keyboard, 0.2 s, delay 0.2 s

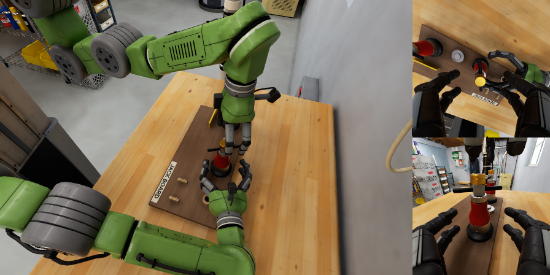R 61 521 298, -1 18 98, 100 -1 1, 85, tips 19 -50 146, 18 50 146, -18 51 147, -18 -51 147. L 69 411 328, 0 100 0, 12 0 -99, 79, tips 19 48 147, 18 -47 147, -18 -47 147, -18 47 147. Base. Camera 589, 1 79 61, 100 -2 0

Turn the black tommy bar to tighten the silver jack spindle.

R> a5 r7 s17 e3 L> d21 r14 w2 z6
